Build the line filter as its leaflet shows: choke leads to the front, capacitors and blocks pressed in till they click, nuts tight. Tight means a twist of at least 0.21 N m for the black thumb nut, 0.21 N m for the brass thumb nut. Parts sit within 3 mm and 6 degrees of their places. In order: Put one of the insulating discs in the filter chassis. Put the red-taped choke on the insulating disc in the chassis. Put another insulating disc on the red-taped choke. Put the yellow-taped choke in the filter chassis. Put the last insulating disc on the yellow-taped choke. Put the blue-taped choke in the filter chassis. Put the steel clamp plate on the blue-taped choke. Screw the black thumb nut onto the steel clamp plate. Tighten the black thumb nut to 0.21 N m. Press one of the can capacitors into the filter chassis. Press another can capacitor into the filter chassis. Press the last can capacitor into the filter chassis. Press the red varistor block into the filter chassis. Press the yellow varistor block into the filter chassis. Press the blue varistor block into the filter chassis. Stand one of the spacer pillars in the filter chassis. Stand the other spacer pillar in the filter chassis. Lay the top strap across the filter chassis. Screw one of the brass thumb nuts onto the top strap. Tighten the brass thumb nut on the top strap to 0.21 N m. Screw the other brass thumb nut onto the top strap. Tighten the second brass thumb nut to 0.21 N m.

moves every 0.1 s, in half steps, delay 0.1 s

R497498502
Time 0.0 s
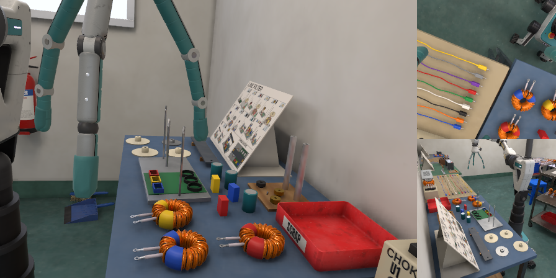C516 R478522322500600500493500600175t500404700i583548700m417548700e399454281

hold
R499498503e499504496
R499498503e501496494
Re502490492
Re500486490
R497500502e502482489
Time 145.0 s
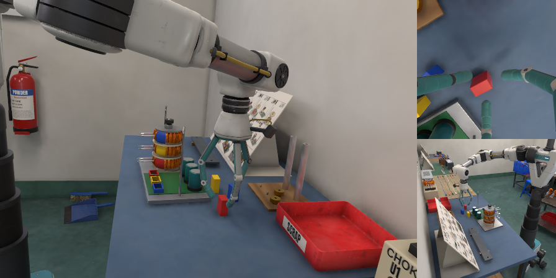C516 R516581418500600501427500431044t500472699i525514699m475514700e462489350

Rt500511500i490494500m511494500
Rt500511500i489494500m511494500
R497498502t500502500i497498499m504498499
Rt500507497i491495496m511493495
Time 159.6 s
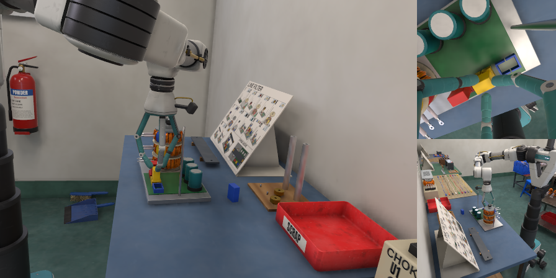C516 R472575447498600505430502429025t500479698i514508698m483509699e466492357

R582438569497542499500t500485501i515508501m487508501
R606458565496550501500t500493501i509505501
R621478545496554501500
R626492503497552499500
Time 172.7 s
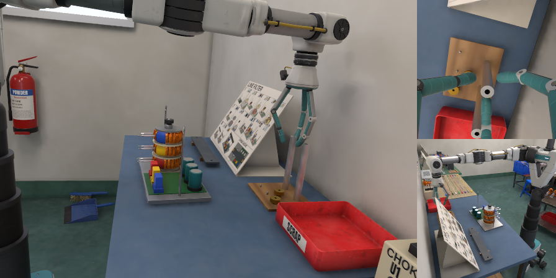C516 R563554460500600500599500490034t500477700i520512699m480511699e483480416

Rt500503500i498499500m502499500
R496498501t500509500i493496500m507496500
Rt500513500i490494500m510494500
Rt500506500i490494500m510494500
Rt500505500i496498500m504498500
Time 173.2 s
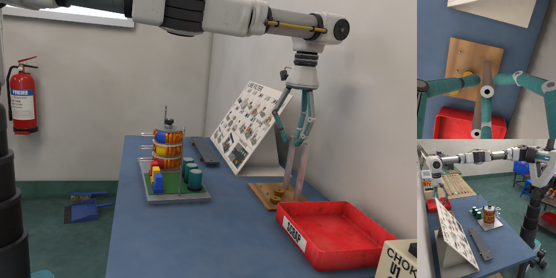C516 R563554460500600500599500490018t500486700i514508699m486508699e483480416

R493494500t500506498i495497498m505497498
R494480502t500514494i486492493m515492493
R496460501t500520491i476486488m524486488
R495428503t500519492i475486488m526485487
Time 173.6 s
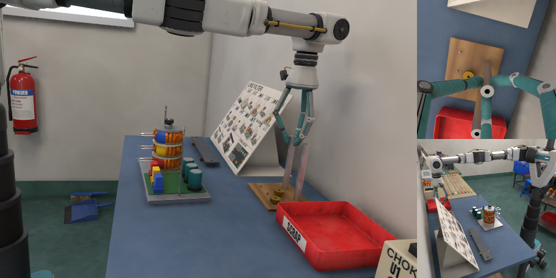C516 R563554460500600500599500490012t500489699i511506699m488507700e483479416

R491402504500498500500m526484487
R466390511500490500500
R442390521500484500500
R412408532500478500500
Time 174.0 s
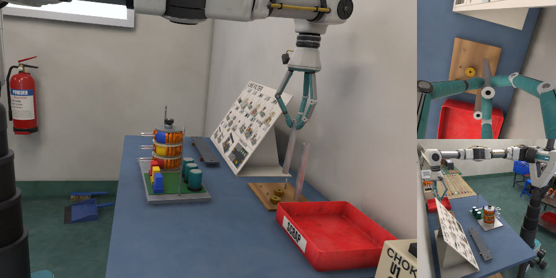C516 R562541461500600500600500491011t500491698i511506699m488507699e484473415

R394426540498476501500
R383440545498480501500
R379446547499486503500i475488488
R378448548501490502500
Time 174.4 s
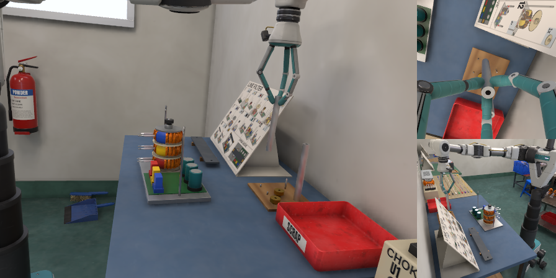C516 R547527467501600499600499504011t500491698i511506699m488507699e484470404

R375448548501492502500
R373448549499494503500
R374446551499494503500
R377446554499494503500
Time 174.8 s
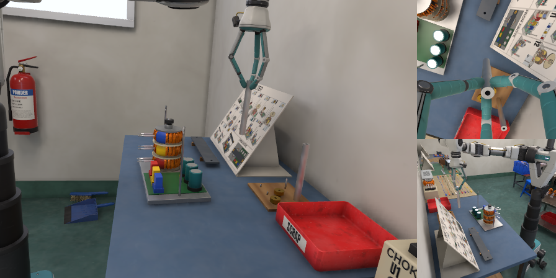C516 R527519474501600499600499509011t500491698i510506698m488507699e483469399

R376448557499494503500e494438509
R375450555501494502500e495434513
R376450552501494502500e491424511
R372452550501494502500e493448522
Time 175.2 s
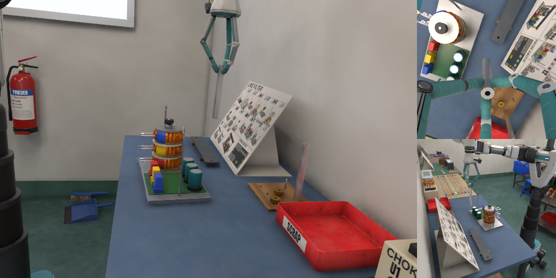C516 R507511484501600499599499512011t500491698i510506698m487506699e483461401

R369452550499494503500e493452532
R372454550499494503500e491450536
R378458548499494503500e490454538
R393478543500488500500e492468535
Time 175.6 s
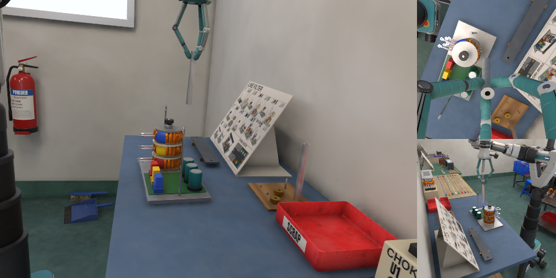C516 R489504491500600499599500515011t500491698i510507698m487506699e481452406

R412500534500484500500t500517494i477488490m528486487
R443520523500486500500
R468528513
R486522505
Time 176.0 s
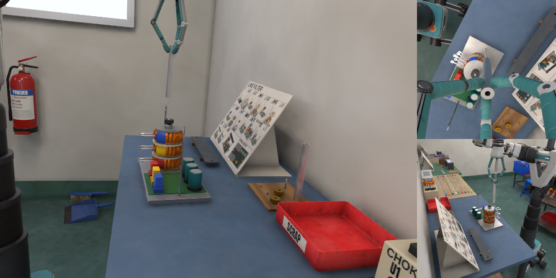C516 R471502498501600499597499523011t500491698i510507698m488507699e480448412

hold
R497502502501500502500
hold
hold
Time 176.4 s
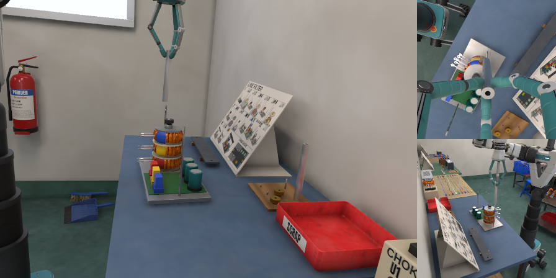C516 R469505499500600499597500524011t500491698i510507699m488507699e481449413

Rt499516494i476487489m529486486
hold
hold
hold
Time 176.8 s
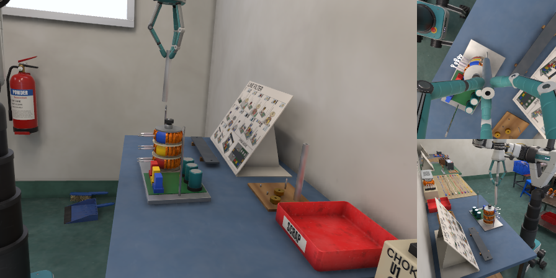C516 R470505499500600500597500524011t500491698i510506698m488507699e481450413

R498498501
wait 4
R497500499
R499500496
R503502493
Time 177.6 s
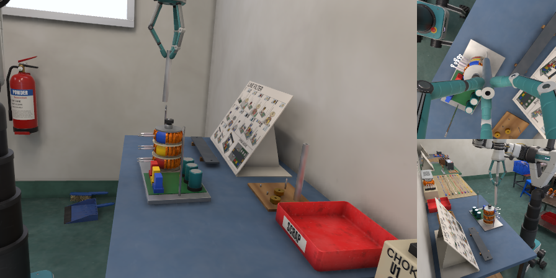C516 R470505499500600500597500524011t500491698i510506698m488507699e481450413

R505502494
R504504495t499516494i476489489m529486485
R502506499
R497508502
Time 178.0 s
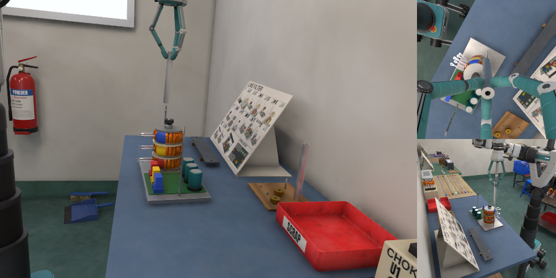C516 R471506498500600500597501524011t500491698i510506698m488507699e481450411

R495510503t499516495
R495510503
R494510502t499516495
R496512501t499516494
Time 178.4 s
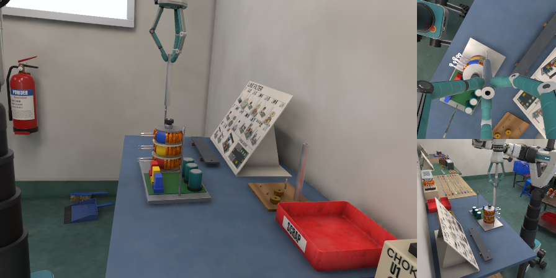C516 R471508498500600500597500524011t500491699i510507698m488507699e481451412

R497496499t499515494
R498496501t499515494
Rt499515494
Rt499515494
